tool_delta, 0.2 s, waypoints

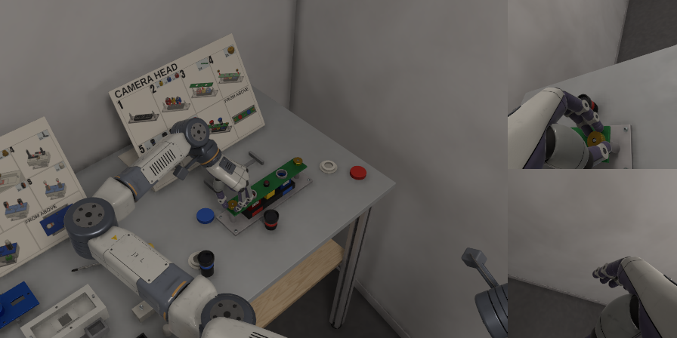R 438 822 397, 0 100 0, 95 0 30, 96, tips 15 -12 123, 21 106 124, 4 106 125, -13 107 122, -28 104 102. L -50 1018 869, 1 100 0, -95 1 33, 16, tips 23 -32 124, 24 -61 125, 6 -64 126, -10 -42 56, -22 -42 51. Base. Camera 1097, 0 72 70, 100 0 0

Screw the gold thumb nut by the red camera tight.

R500500500 L498500501499500479505t501502499i500496499m500495499r500501500l501501500 B500500500
